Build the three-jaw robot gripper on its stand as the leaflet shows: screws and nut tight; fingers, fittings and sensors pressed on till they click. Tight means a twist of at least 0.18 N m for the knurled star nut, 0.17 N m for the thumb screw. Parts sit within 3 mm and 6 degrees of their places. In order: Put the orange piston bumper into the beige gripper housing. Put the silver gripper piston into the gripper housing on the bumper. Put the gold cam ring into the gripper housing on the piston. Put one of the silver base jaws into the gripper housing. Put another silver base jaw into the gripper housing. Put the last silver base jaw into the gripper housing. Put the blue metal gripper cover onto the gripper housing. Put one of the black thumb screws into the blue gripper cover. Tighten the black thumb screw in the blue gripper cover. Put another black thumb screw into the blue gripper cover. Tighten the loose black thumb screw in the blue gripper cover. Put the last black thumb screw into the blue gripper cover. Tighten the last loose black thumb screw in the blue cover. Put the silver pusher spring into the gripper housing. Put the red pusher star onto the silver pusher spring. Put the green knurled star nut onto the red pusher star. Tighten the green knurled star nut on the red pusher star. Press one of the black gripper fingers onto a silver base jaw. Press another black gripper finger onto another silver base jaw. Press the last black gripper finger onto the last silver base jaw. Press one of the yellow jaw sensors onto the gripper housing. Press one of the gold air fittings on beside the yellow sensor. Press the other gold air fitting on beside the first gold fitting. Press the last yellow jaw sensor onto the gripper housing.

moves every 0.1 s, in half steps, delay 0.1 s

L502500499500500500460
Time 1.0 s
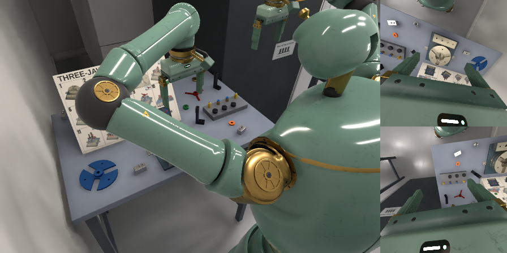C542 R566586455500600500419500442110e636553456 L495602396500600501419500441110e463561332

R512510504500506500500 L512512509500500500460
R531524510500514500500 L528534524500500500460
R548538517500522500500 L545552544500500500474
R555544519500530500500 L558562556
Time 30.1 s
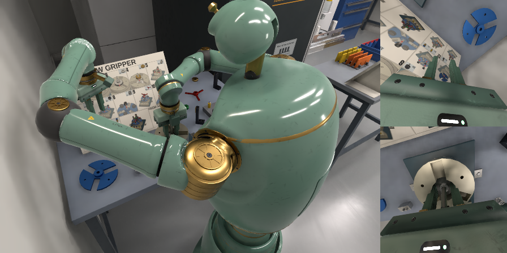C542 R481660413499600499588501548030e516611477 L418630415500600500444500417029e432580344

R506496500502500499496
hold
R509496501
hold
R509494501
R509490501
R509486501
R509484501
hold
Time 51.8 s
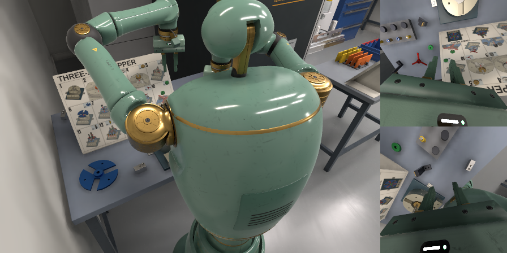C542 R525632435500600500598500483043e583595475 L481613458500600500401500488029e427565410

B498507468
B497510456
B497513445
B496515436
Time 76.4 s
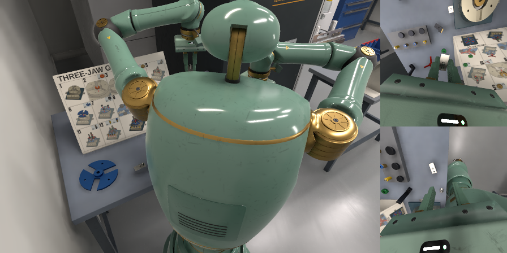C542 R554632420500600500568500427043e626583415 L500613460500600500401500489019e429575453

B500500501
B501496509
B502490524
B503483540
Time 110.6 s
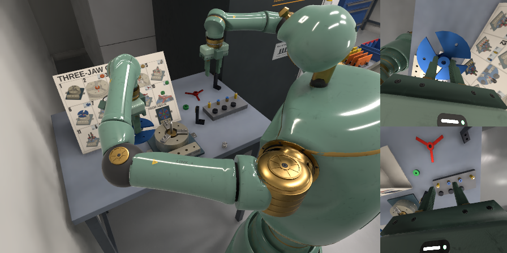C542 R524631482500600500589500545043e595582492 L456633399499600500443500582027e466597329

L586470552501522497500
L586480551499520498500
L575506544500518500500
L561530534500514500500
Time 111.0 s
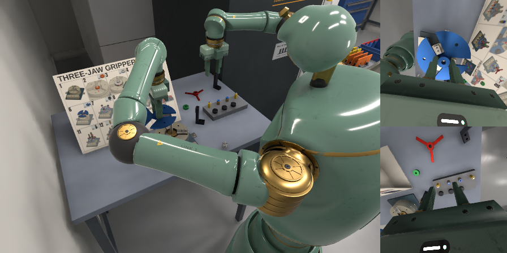C542 R524631482500600500589500545043e595582492 L474627409500600500456500590027e469591339

L536542519500508500500e506540523
L513540506502504499500e501540508
L502524499
hold
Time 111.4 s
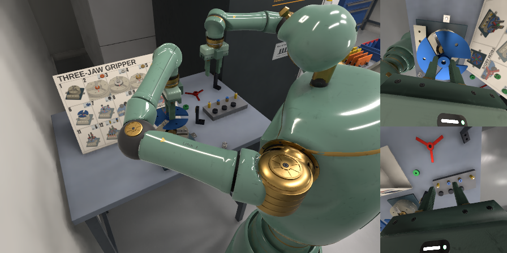C542 R524631482500600500589500545043e595582492 L483634414500600500463500593027e470597345

hold
hold
L502500499
L502504499
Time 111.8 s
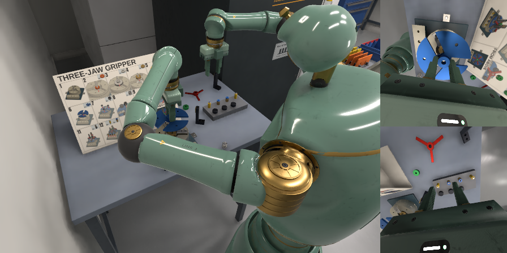C542 R524631482500600500589500545043e595582492 L483635414500600500463500593027e470598344

L502506499
L499508498
L499510498
L502514499
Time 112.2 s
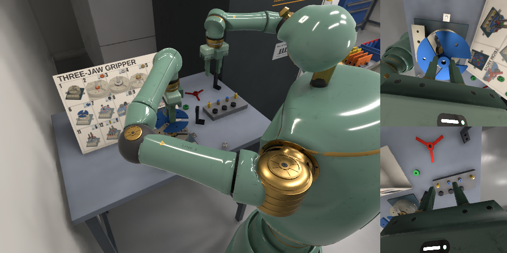C542 R524631482500600500589500545043e595582492 L483637414500600500463500593027e470599344

L502520499
L502530499500502500500
L502536499
L501538497
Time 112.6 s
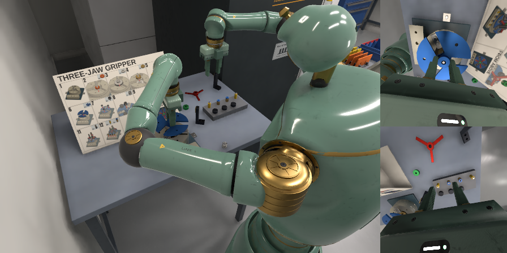C542 R524631482500600500589500545043e595582492 L483642414500600500463500593027e470603344

L502532499
L502524499
L502516499
L501510497
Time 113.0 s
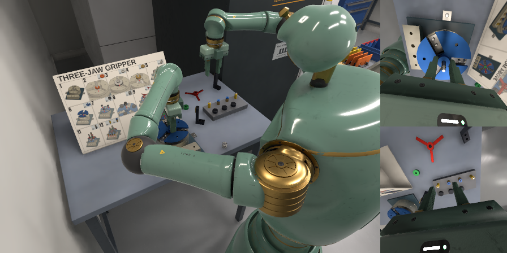C542 R524631482500600500589500545043e595582492 L483649414500600500464500593027e470608344

hold
L502506499498500501500
hold
hold
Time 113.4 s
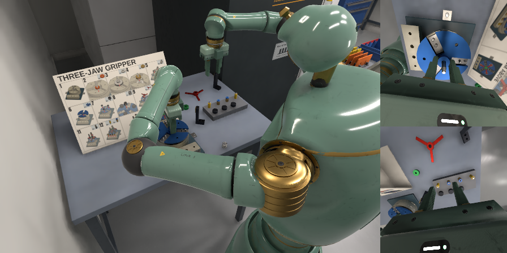C542 R524631482500600500589500545043e595582492 L483650414500600501463499593027e470609343

hold
L501506497498498501500
L501506497498496501500
hold
L502504499499498498500
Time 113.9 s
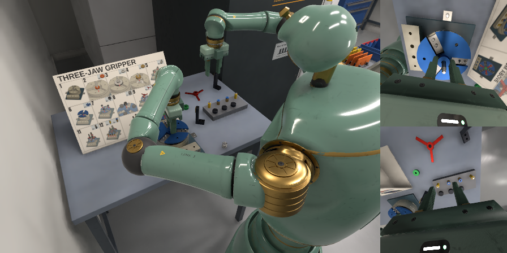C542 R524631482500600500589500545043e595582492 L483650414499600500462499593027e470609344

hold
hold
L502504499499502498500
L502504499499504498500
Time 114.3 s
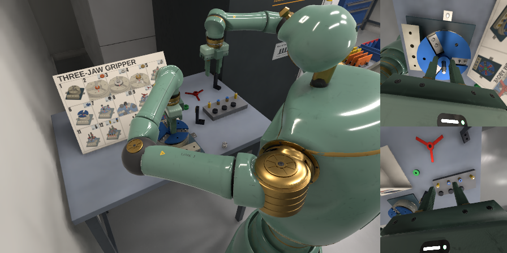C542 R524631482500600500589500545043e595582492 L483650414499600501462499592027e470609344

L502504499499504498500
L502504499497504499500
L500504500497504499500
hold
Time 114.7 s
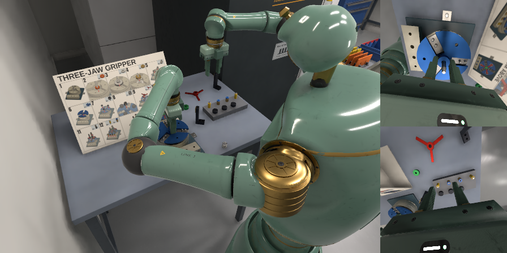C542 R524631482500600500589500545043e595582492 L483650414499600500464500593027e470609344

hold
L502500499500498500500
L500498500500496500500
L500496500
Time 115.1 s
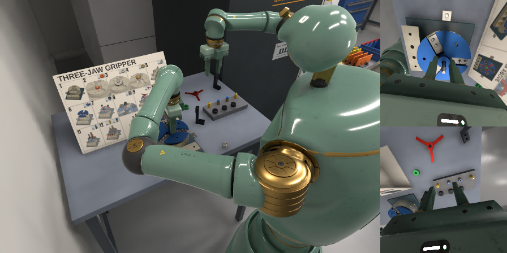C542 R524631482500600500589500545043e595582492 L483650414499600500464500593027e470608344

hold
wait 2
L501498497
hold
L501500497500498500500
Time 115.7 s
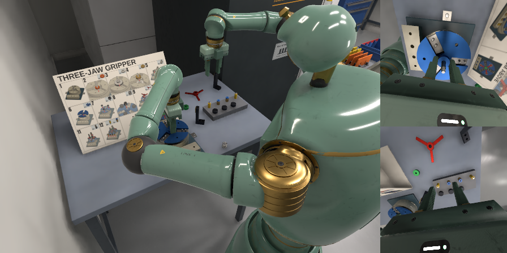C542 R524631482500600500589500545043e595582492 L483650414499600500463500593027e470608344

L502502499
L500504500
Le502512499
L501506497500498500500
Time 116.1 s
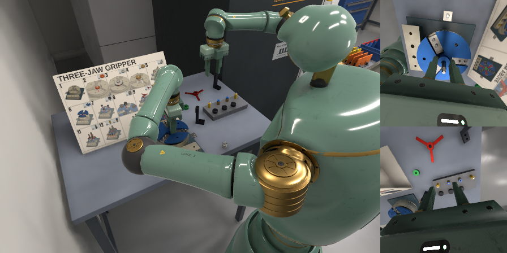C542 R524631482500600500589500545043e595582492 L483650414500600500463500593027e470608344

hold
hold
L500504500
L501504502500502500500
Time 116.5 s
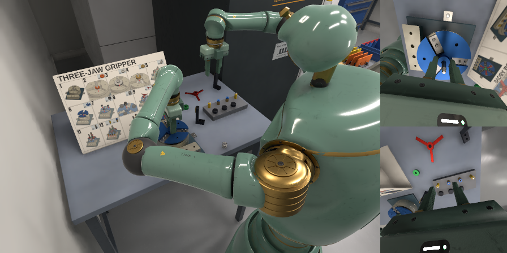C542 R524631482500600500589500545043e595582492 L483650414499600500462500592027e470609344

L501502502500504500500
hold
L502500499
hold
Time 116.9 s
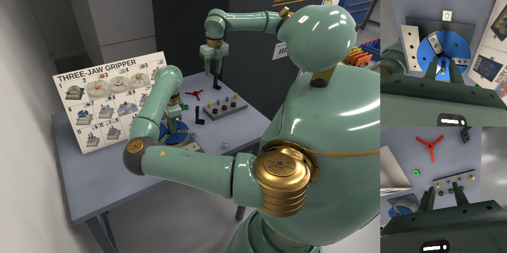C542 R524631482500600500589500545043e595582492 L482650414500600500463500593027e471610344

hold
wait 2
L499498498500498500500
hold
L500498500
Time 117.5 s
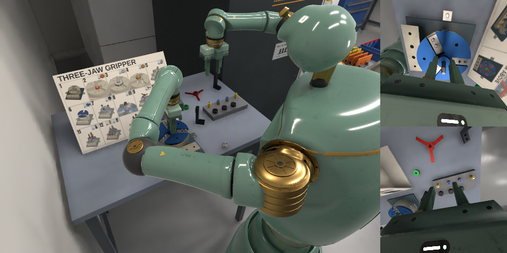C542 R524631482500600500589500545043e595582492 L482650414500600500463500593027e471610344

hold
L502498499500502500500
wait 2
L502500499
L502504499
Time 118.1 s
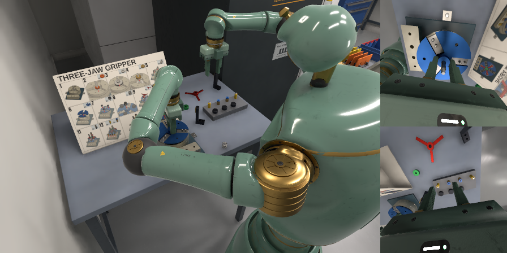C542 R524631482500600500589500545043e595582492 L482651414500600500463500593027e471610344

hold
L502502499
hold
hold
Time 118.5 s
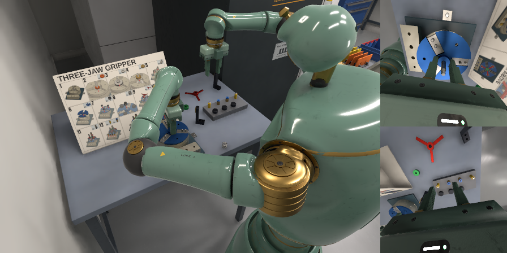C542 R524631482500600500589500545043e595582492 L483651414500600500463500593027e471610344

hold
L502500499500498500514
L502500499500498500511
hold
L499498498
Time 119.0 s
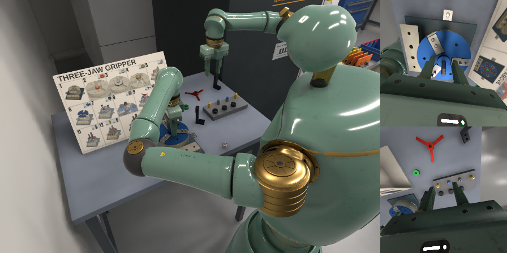C542 R524631482500600500589500545043e595582492 L483652414500600500462500593038e471610344

hold
hold
hold
R518514490500488500490 L488474491
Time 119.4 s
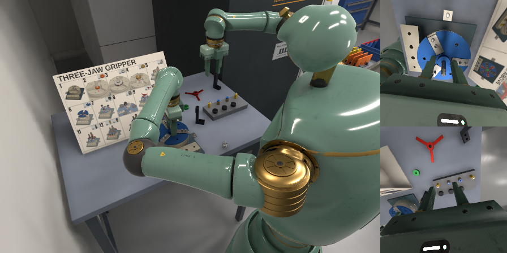C542 R524631482500600500589500545043e595582492 L483652414500600500463500593038e471610344

R537530479500474500500 L476450479
R556542467500456500500 L457446456
R571548460500442500500 L442460431
R578552456500434500500 L438470414
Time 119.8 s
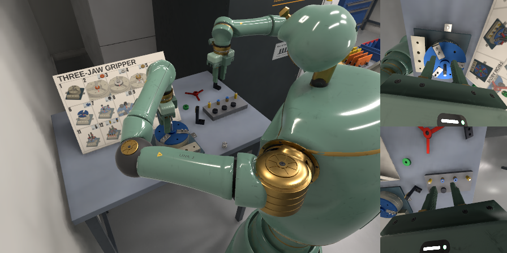C542 R532638477500600500576500565033e601584494 L476643408499600500463500593038e468605339

R576552456499432498500 L446476407e485494410
R563552463499440498500 L457478401
R548550473497454499500 L465480396
R526542484498474501500 L475480392
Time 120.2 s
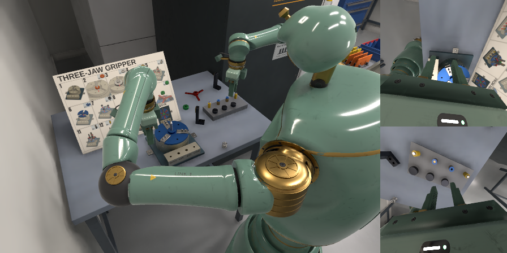C542 R547649469500600500539500592033e613590495 L464638388499600500463499593038e465602320

R511534494500488500500 L487480390499500498500
R504520499 L498480391
L507480392
L517480397
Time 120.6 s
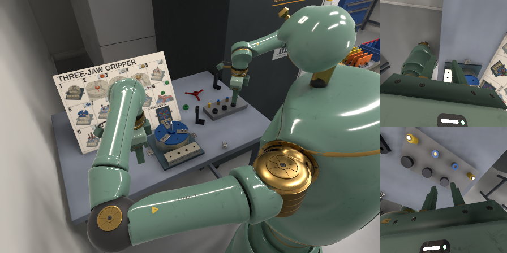C542 R549655468500600500531500595033e616593496 L462634365499600501463499593038e468600297

L524482407
L528486429
L523490452
L515496476
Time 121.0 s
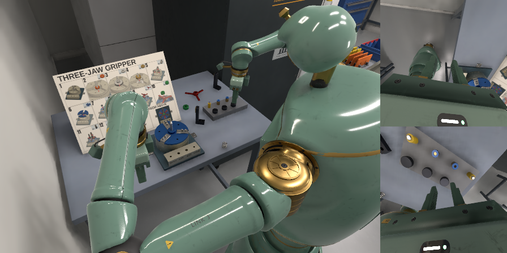C542 R549655467500600500531500595033e616593495 L466631347499600501463499593038e475597279

hold
hold
hold
hold
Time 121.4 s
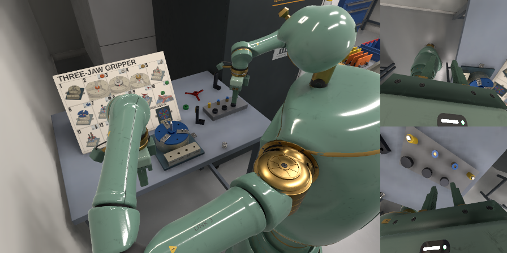C542 R549655468500600500531500595033e616593496 L468630345500600500463500593038e477597276

R499510503
R498522505
R498526505
R499526503
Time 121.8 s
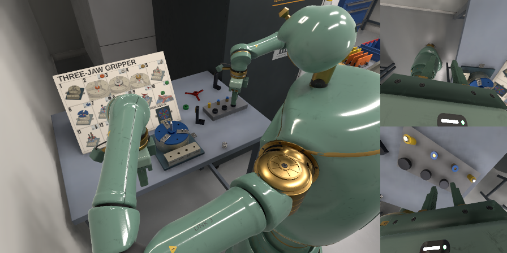C542 R549658468500600500531500595033e615594496 L468630345500600500463500593038e477597276

R500524500
R501518497
R501510497
hold
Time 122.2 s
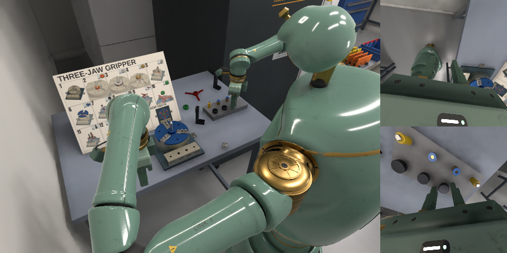C542 R549663468500600500531500595033e614596496 L468630345500600500463500593038e477597276

hold
hold
R500498500500500500467
hold
hold
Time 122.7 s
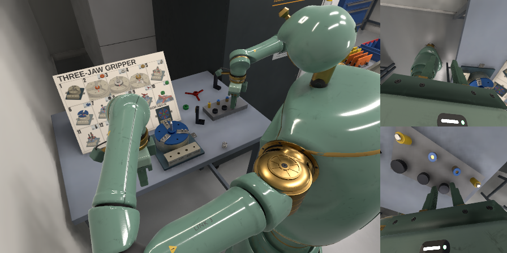C542 R548663468500600500531500595023e614596496 L468630345500600500463500593038e477597276

hold
R502496499
R502488499
R500478500
R500470500
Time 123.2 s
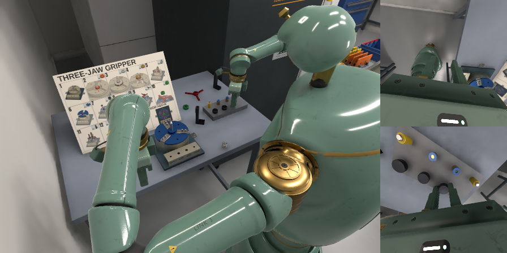C542 R549662468500600500531500595023e615596496 L468630345500600500463500593038e477597276

R502464499
R502458499
R502464499e504480499
Re502486499
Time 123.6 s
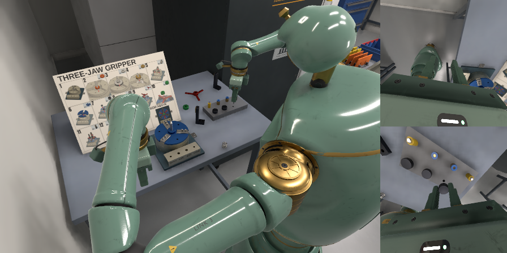C542 R549654468500600500531500595023e615593496 L468630345500600500463500593038e477597276

R500496500
hold
R500498500
hold
R499496496500498500500
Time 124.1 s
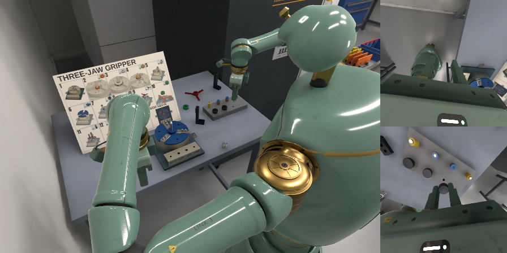C542 R549653468500600500531500595023e615591495 L468630345500600500463500593038e477597276

R483480481500484500500
R466462463500464500500
R452456449500438500500
R446458443500416500500
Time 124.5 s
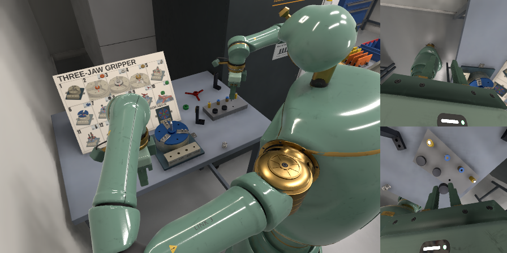C542 R544647463501600500513500599023e610589495 L468630345500600500463500593038e477597276

R443462440498406501500
R445466439498404501500
R443470440499404503500
R442474438499404503500
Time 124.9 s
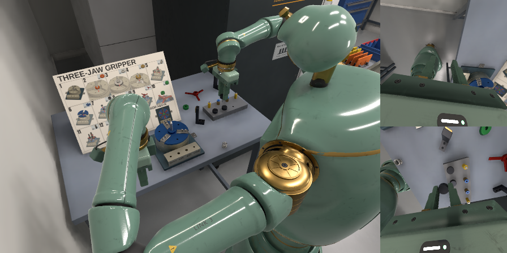C542 R531640450501600500447500585023e593581492 L468630345500600500463500593038e477597276

R442478438498404501500
R440480436500404500500
R440484436500406500500
R441486436498404501500
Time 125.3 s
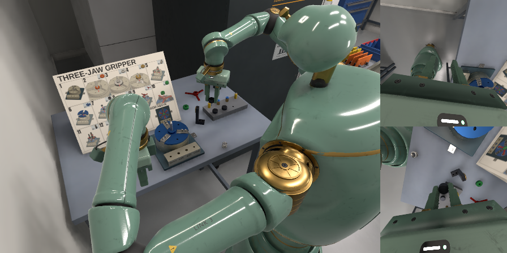C542 R518635437501600500404501529023e576575484 L468630345500600500463500593038e477597276

R441488436498404501500
R440492436499404503500 L502498499
R439498435499404503500
R439502435498404501500
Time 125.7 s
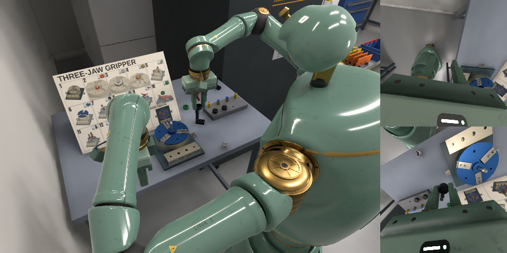C542 R505633423501600500409500459023e561572472 L468630345500600500463500593038e477597276

R440506436498404501500
R440514438499406503500
R447532445501414502500
R454548453501428502500
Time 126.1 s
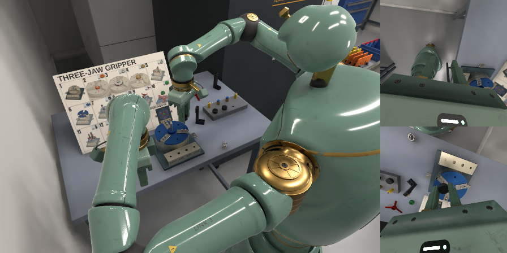C542 R492636409501600500456500410023e549572457 L468630345500600500463500593038e477597276

R470552470499454503500
R488544489499478503500
R500526500
hold
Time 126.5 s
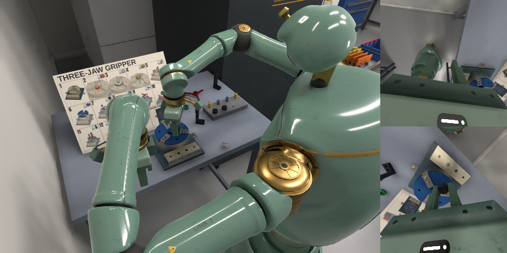C542 R487646404500600500485500401023e542578449 L468630345500600500463500593038e477597276

hold
hold
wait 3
R501500502
hold
